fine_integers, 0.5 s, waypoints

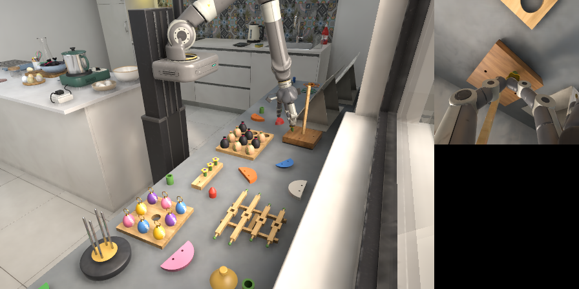R 533 201 898, 28 -1 -96, -53 83 -17, 0, tips 0 -12 176, 30 124 157, 0 8 179, -30 125 157. Base. Camera 840 -1044 1451, -45 76 -48, 87 49 -3
53277,20126,89751,-8379,27507,-1382,0,0,-1227,17604,3034,12430,15692,0,830,17853,-3034,12475,15674,0,0,0

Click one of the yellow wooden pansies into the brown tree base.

53300,20227,89316,-8379,27508,-1383,0,0,275,16894,3034,11128,16760,0,-1618,16605,-3034,11068,16784,-8,0,-1
